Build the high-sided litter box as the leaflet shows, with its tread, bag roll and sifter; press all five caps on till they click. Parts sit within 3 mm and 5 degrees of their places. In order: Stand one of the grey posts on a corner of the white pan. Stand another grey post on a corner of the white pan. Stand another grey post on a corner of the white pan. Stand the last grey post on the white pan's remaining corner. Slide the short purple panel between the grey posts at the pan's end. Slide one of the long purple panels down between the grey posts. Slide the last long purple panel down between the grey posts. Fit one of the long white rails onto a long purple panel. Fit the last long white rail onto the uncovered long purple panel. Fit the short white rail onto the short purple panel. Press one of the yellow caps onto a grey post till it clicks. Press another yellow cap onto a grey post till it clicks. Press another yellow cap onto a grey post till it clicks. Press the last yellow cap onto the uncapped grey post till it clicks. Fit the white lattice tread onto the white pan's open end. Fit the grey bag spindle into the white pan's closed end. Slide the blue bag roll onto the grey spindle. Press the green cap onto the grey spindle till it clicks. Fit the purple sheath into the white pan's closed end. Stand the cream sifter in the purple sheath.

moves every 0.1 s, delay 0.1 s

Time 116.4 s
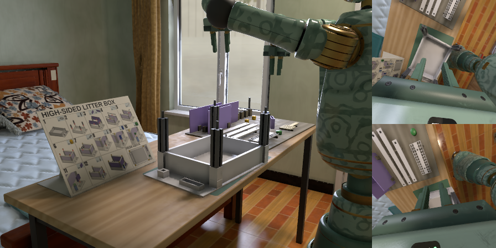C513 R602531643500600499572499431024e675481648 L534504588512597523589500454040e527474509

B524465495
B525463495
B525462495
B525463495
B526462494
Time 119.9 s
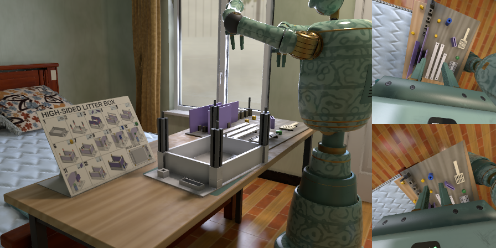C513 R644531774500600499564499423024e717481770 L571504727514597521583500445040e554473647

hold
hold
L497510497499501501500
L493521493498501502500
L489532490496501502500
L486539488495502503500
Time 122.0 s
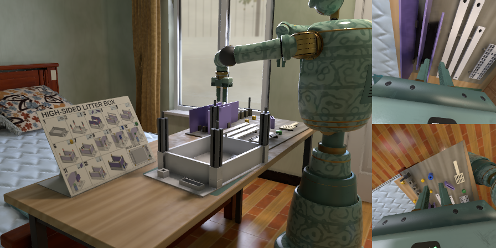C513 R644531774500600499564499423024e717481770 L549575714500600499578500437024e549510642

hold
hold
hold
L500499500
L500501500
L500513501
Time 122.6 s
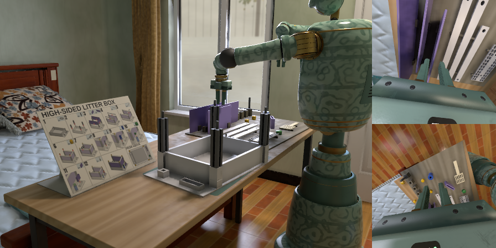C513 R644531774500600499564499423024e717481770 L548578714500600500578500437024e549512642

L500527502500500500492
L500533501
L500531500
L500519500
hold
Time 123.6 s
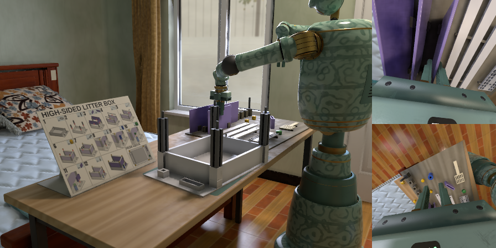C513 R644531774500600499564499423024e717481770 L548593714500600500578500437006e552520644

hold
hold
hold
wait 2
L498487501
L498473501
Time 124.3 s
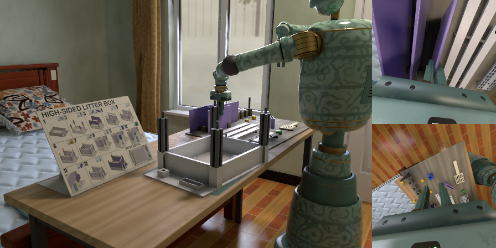C513 R645531774500600499564499423024e717481770 L548593714501600499578498437005e552520644

L498460501
L498452499
L498449495
L498450492e493470491
L500451489
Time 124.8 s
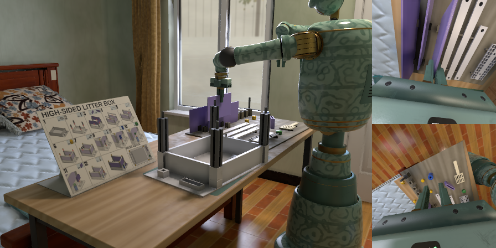C513 R644531774500600499564499423024e717481770 L547572713500600500578500437005e549510641

L502452486499499500500
L500457479499497500500
L496462471500494500500
L492470464500491500500
L489476460499489500500
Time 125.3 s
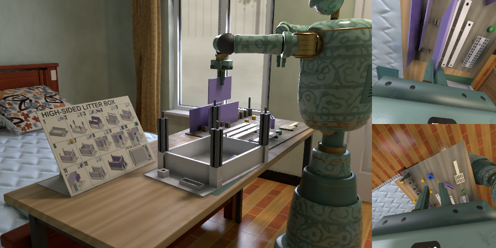C513 R644531774500600499564499423024e717481770 L547549703499600500581501441005e545495630

L487478455499488499500
L486479453500487499500
L486479451500487500500
L488480451499488500500
L491481454499488499500
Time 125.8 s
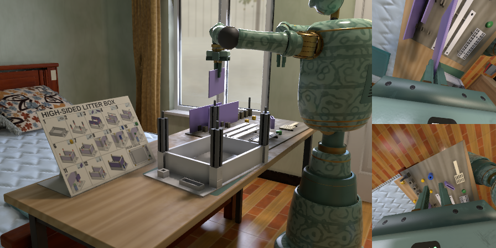C513 R644531774500600499564499423024e717481770 L540538682500600501591501459005e544490607

L492481455499487499500
L491482455499487500500
L490484454499487500500
L489490452499486500500
L489496452499486500500
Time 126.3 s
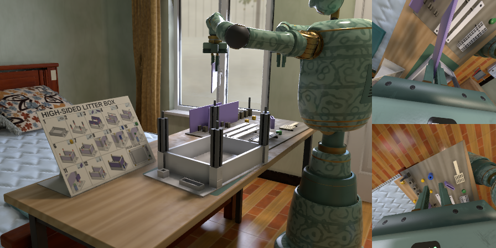C513 R644531774500600499564499423024e717481770 L534527654500600500599500484005e550490585

L488499450500485500500
L487499448500485500500
L487499449499485500500
L487499452499485500500
L486499452499485500500
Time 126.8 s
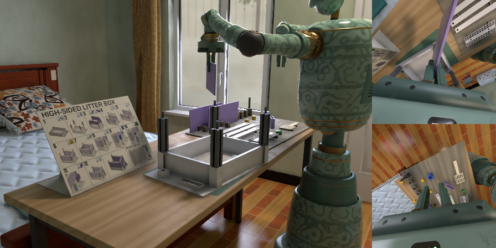C513 R644531774500600499564499423024e717481770 L527527630500600500600500509005e560496568

L485499450500486500500
L485498450500485500500
L486498451499485500500
L488497452499485500500
L490497452499485501500
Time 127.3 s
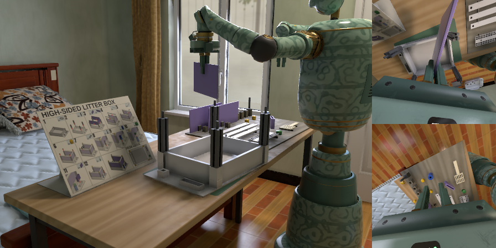C513 R644531774500600499564499423024e717481770 L519526601501600500592499539005e569500558

L489498451499485501500
L487499450500486500500
L486499450500486500500e512478492
L486500449499485501500e511472492
L484500449498486502500
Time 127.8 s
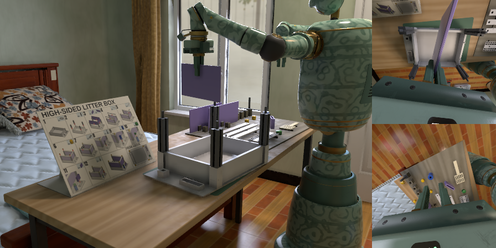C513 R644531774500600499564499423024e717481770 L512526574501600501578498563005e575497553

L484502451499489501500
L485508455500493501500
L488514459499496501500
L493520469
L496525480
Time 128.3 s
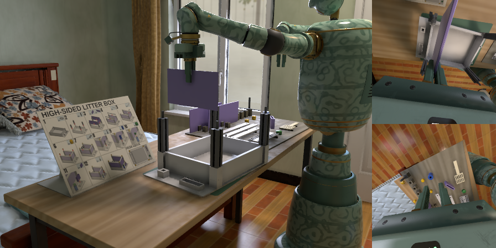C513 R644531774500600499564499423024e717481770 L503530549500600501566499575005e573495555

L498524490
L500519496500500500500
L500510499
hold
hold
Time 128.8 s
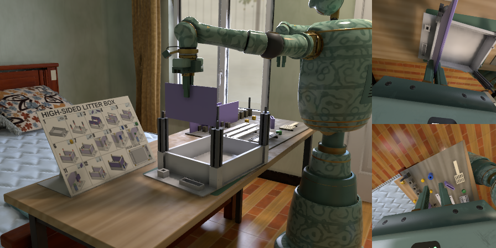C513 R644531774500600499564499423024e717481770 L502541543500600500565500576005e573497554

hold
hold
L501499501
hold
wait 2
L499499501
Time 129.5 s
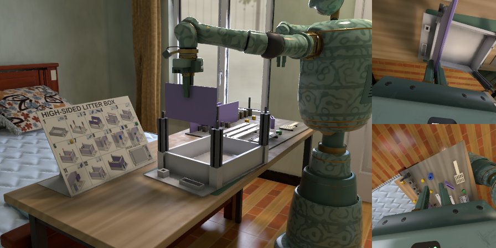C513 R644531774500600499564499423024e717481770 L502541544500600500565500576005e573497554

L497500503
L497500504
L498500503
hold
L501499500
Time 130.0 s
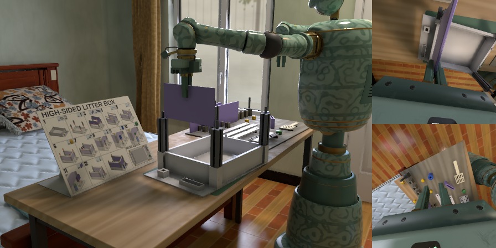C513 R644531774500600499564499423024e717481770 L501541545500600500565500576005e572497555

hold
L501501500
L500503500e500504500
L500503500e501505500
L501504500
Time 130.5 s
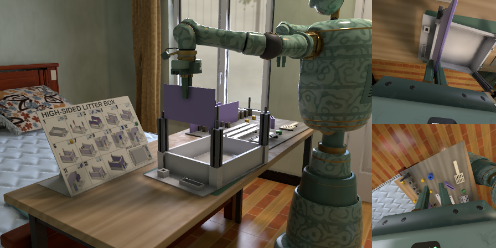C513 R644531774500600499564499423024e717481770 L501542545500600500565500576005e572498555

L501504499
L500504499
L500504500
L500504500
L500504501
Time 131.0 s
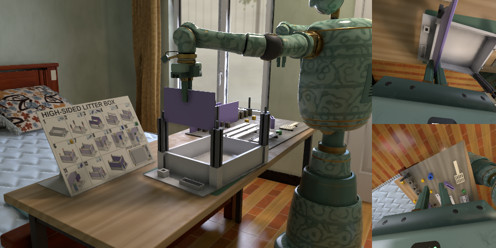C513 R644531774500600499564499423024e717481770 L501545545500600500565500576005e572498555

L501504501
L501505500
L501505500
L501504500
L501504499
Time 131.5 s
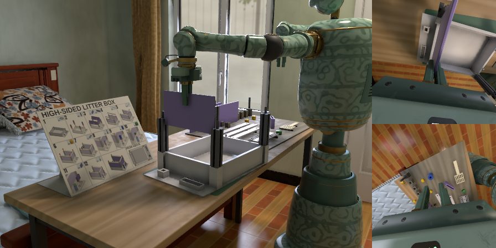C513 R644531774500600499564499423024e717481770 L501548545500600500565500576005e573499555

L501505499
L501505499
L500505500
L500505500
L500505501
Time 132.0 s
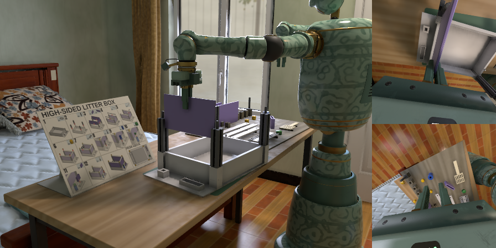C513 R644531774500600499564499423024e717481770 L501552545500600500565500576005e573499554

L501505500
L501505500
L500505500
L500505500
L501504501
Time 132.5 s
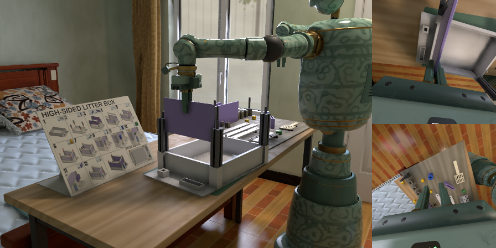C513 R644531774500600499564499423024e717481770 L501555545500600500565500576005e573500554

L501504501
L501505500
L500505500
L500504500
L501504500
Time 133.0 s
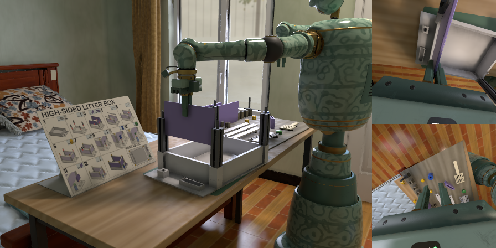C513 R644531774500600499564499423024e717481770 L501558545500600500565500576005e573500554

L501504500
L501504500
L501504500
L501505500
L501505500
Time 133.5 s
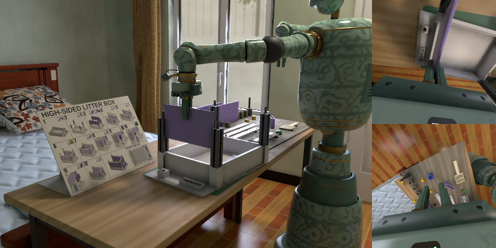C513 R644531774500600499564499423024e717481770 L501561545500600500565500576005e573501554

L501504500
L501504501
L501504501
L501505500
L501505500
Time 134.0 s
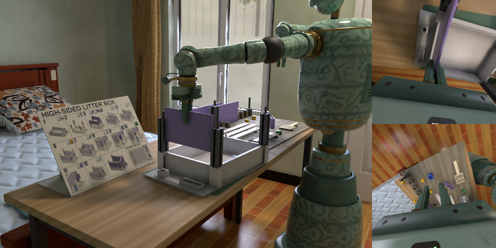C513 R644531774500600499564499423024e717481770 L501564545500600499565501576005e573501554

L500505500
L500505500
L500505500
L501505500
L501505500
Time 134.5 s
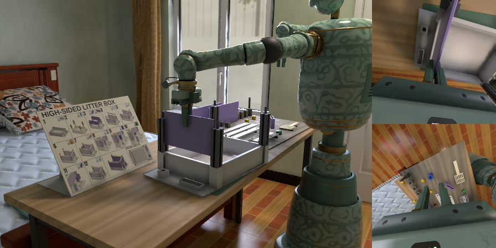C513 R644531774500600499564499423024e717481770 L501567545500600500565500576005e572502555

L501504501
L501504501
L501504501
L501504500
L501504500
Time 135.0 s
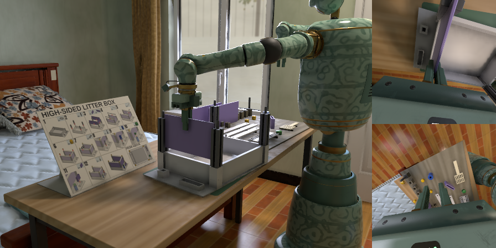C513 R644531774500600499564499423024e717481770 L501571545500600499565501576005e572502555

L501504500e499505501
L501504500
L501504500
L501504501
L501505501
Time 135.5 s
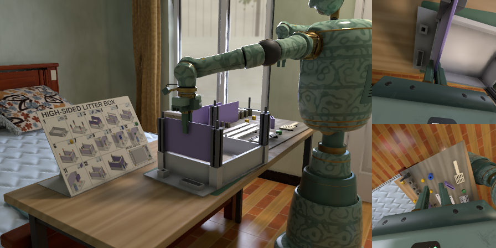C513 R644531774500600499564499423024e717481770 L501573545500600500565500576005e572503556

L501505500
hold
L501499500
hold
hold
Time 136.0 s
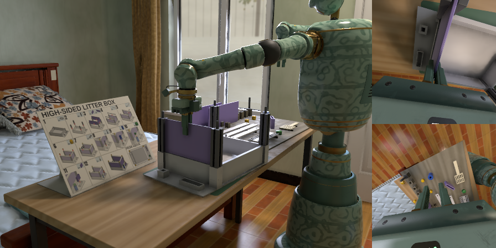C513 R644531774500600499564499423024e717481770 L501575545500600500565501576005e571504556

hold
hold
hold
L501499501500500499519
hold
hold
